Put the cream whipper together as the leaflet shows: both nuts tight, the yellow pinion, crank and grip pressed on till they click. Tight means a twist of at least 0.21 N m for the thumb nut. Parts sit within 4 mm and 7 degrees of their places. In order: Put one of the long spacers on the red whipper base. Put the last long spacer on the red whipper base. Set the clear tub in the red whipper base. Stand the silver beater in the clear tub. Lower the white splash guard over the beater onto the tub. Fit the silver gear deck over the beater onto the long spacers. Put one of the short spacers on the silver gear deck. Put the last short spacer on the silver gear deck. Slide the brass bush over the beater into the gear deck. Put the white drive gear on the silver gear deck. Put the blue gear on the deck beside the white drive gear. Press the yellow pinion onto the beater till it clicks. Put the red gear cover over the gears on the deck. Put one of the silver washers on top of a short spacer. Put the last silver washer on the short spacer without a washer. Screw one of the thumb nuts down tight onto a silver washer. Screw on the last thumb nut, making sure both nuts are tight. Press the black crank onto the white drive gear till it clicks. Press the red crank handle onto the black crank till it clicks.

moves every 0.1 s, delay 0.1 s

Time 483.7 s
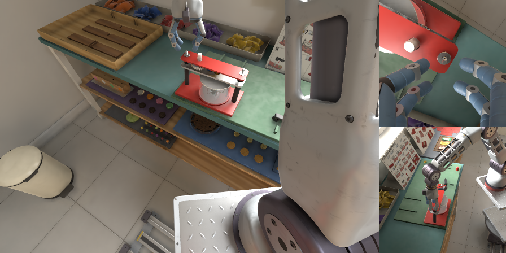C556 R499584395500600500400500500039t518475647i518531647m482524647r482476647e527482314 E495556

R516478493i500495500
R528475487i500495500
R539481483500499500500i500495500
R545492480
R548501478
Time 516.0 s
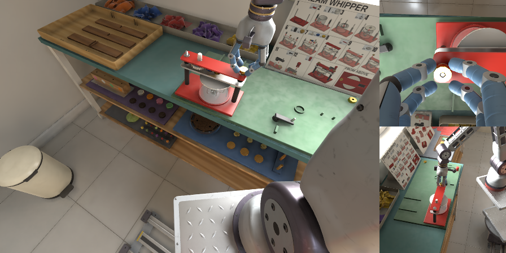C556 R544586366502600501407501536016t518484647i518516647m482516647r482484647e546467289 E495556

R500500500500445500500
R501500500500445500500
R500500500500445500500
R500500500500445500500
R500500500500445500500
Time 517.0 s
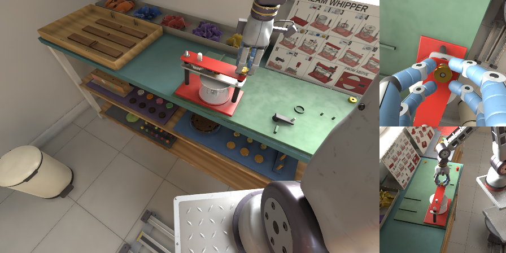C556 R544586366498600501480501402016t518484647i518516647m482516647r482484647e547467289 E495556

hold
Rt500502500i500498500m500498500r500503500
R500501500t500505500i500495500m500494500r500506500
R500502500500501500500t500505500i500495500
R500503500t500505500i500495500m500494500r500506500
R500503499500501500500t500505500i500495500m500494500r500506500
R500503500500502500500t500505500i500495500m500497500r500506500
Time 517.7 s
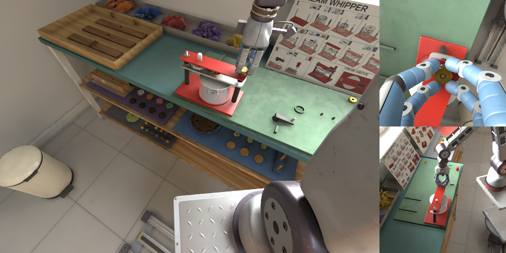C556 R544586366498600501479501402005t518490647i518511647m482510647r482490647e547467289 E495556

R500502500500503500500t500500499i500495500m500500499r500501500
R500502500500503500500t500506497i500492497m500490496r500509496
R500502500500505500500t500516491i500477487m500475487r500524486
R500501500500512500500t500526485i500466476m500463476r500536475
R500501500500520500500t500525484i500464473m500463473r500538472
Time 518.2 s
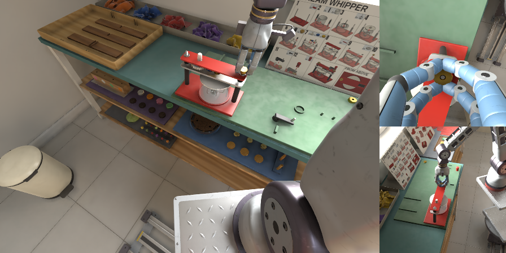C556 R544587366498600501471501404000t519495645i518506646m482505646r482494646e547468289 E495556

R500500500500535500500i500467475m500467475r500535474
R501499500500549500500m500468476
R501500500500556500500
R500500500500557500500
R500500500500557500500
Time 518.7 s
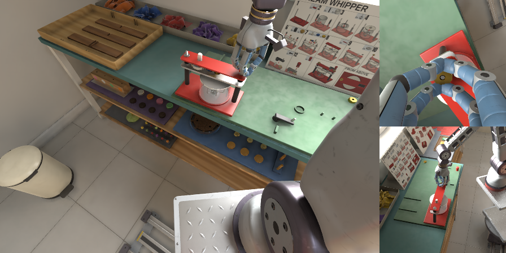C556 R544587366500600502411501454000t520498644i518504645m482502644r482496645e546467289 E495556

R500500500500558500500
R500500500500558500500
R500500500500557500500
R500500500499557500500
R500500500500557500500
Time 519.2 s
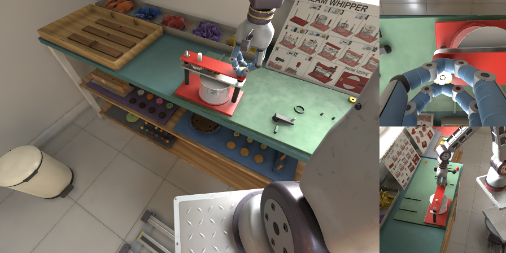C556 R544587366502600501418501557000t520499643i518505645m482502644r482496645e546468290 E495556

R500500500500557500500
R501500500500558500500t498520487
R500500500500558500500
R500500500500557500500i500465474
R500500500500557500500
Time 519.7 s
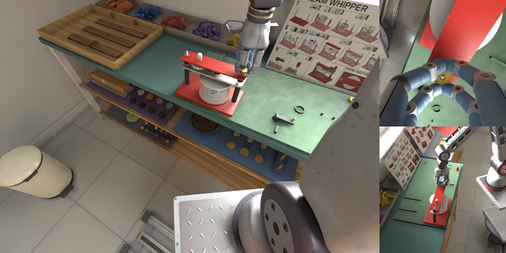C556 R544587366502600498511501599000t520499643i518505645m482502644r482496645e546468291 E495556

R500500500500557500500
R500500500500557500500
R500500500500557500500
R500500500500558500500
R500500500500558500500
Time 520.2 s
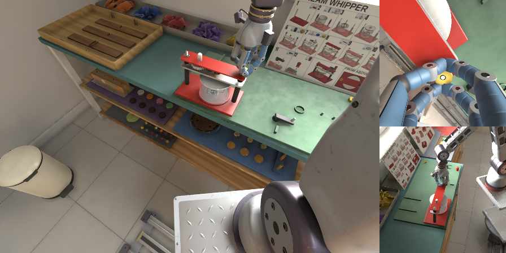C556 R544588366499600497593502538000t520500642i518506646m482502644r482496646e546468292 E495556

R501500500500557500500
R501500500500557499500i500463473
R500500500500557499500
R500500500500557500500i500462472
R501500500500557500500
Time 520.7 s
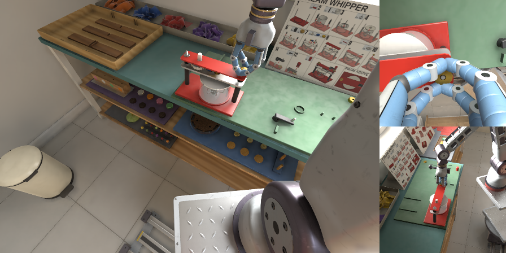C556 R544588366498600499577501436000t520500643i518508647m482502644r482495646e547468291 E495556

R501500500500553500500
R501500500500534500500
hold
hold
hold
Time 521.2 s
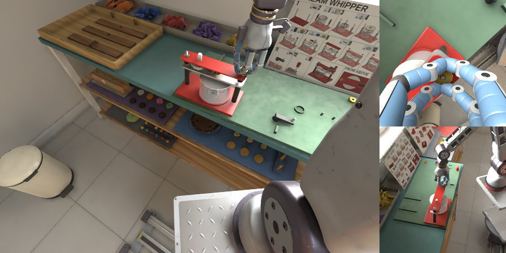C556 R544588366498600501525501403000t520500643i518508647m482501644r482496646e547468290 E495556

Rt499517490i500465476m500471480r500532477
R501499499500498500500t499504497i500481488m500487492r500517490
R501499499500497500500t499490503i500500498m500507501r500496499
R501498500500493500500t499484504i500510500m500514503r500489501
R500496501500475500500t499485504i500512502m500515504
R500494501500455500500t499489503i500511502m500514503r500489502
R500496500500446500500t499497501i500504501m500507501r500495501
